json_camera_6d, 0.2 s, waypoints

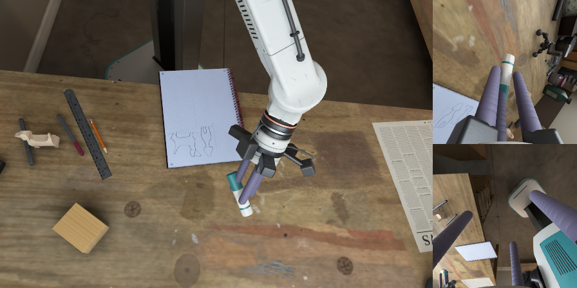R -489 -461 591, -12 40 91, -68 -70 21, 116. L 56 102 595, -32 81 49, -8 49 -87, 28. Camera 1591, 13 -40 -91
{"right": {"position": [-0.489, -0.461, 0.591], "rotation": [-0.719, 0.595, -0.359, -0.684, -0.698, 0.212], "gripper": 0.116}, "left": {"position": [0.056, 0.102, 0.595], "rotation": [0.944, 0.316, 0.096, -0.076, 0.490, -0.869], "gripper": 0.028}}

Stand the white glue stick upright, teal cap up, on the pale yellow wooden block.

{"right": {"position": [-0.488, -0.461, 0.591], "rotation": [-0.719, 0.595, -0.359, -0.684, -0.698, 0.212], "gripper": 0.116}, "left": {"position": [0.049, 0.104, 0.594], "rotation": [0.919, 0.174, 0.354, 0.199, 0.569, -0.798], "gripper": 0.000}}
